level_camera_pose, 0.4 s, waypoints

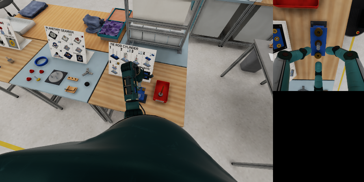R 7 706 462, 1 100 0, -69 1 -73, 41, tips 0 -29 152, 25 14 153, -25 14 152. Base. Camera 1720, 0 87 50, 100 0 0
R502677365501600500431501427041t500500500i500500500m500500500 B500500500

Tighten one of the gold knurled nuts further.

R494679368500600501455501411041t500501500i499500499m500501500
